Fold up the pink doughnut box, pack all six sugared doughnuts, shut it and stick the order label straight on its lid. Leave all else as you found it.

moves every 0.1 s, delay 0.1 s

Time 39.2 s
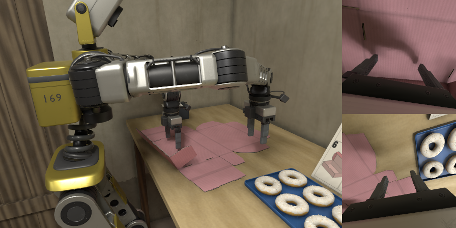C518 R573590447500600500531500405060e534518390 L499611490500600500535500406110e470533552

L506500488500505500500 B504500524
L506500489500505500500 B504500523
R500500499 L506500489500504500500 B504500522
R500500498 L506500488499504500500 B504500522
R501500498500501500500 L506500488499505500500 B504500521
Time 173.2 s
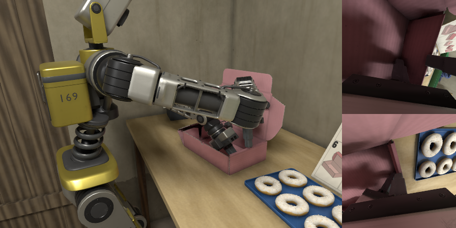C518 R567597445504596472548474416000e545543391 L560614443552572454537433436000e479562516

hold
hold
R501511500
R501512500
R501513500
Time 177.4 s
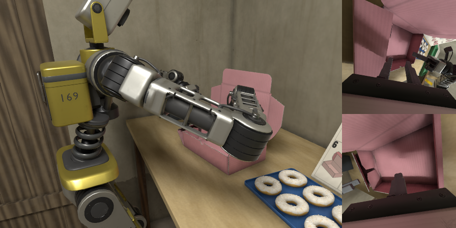C518 R548595461488584554541553426000e535551361 L528582497544568442534427441039e437543560

R487509513514501504500 L483511538495503500504
R490519515509501502500 L484518536495503501500
R494529517 L486523533495503500500
R495535517 L494526519496503500500
R496535515 L501524503498502500500
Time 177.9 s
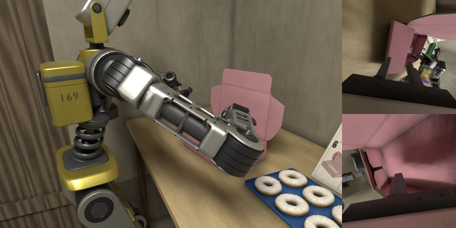C518 R543605470486573567537567436000e532559364 L521590517541563434532422446043e427547560

R498527509 L504515496
R500517503 L502506498500500500504
R500508500500500500500
hold
L500500500500500500497
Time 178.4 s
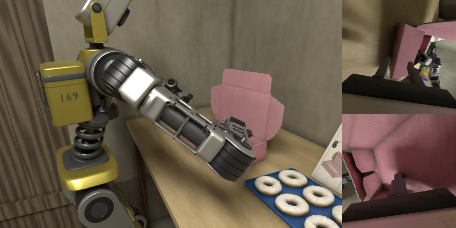C518 R543614473486572568537567436000e531563367 L522595516540562432531421447047e429549559

hold
hold
hold
R500505499 L509509488e511502498
R500506499 L517516476501500501510
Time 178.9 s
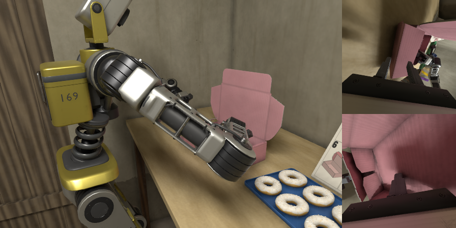C518 R543614473486572568537567436000e531563367 L523597514540562432531421447044e430550559

L516509475505500504500
L511497482510500506514
L509493487513500508500
L508495487515500510500
L509498487516500510500
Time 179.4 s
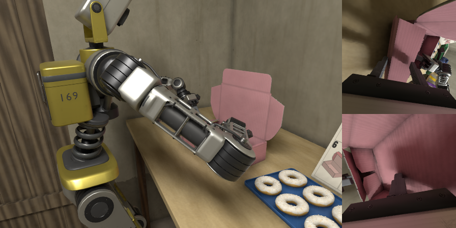C518 R543614473486572568537568436000e531563367 L528597504532577445539437433060e443546557

L509500487516500510500
L508503488516500510500
L507504490515500510503
L506504491514500509500
L506504492512500508500
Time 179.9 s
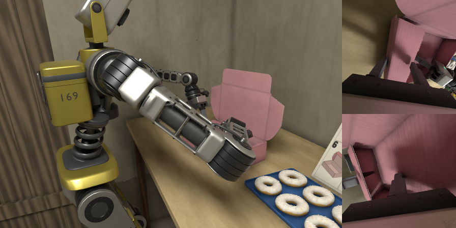C518 R543614473486572568537568436000e531563367 L532598498517594471547466418063e461540551

L504502495507500504500
L502501498502500501500
hold
hold
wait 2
L502505501502500500500
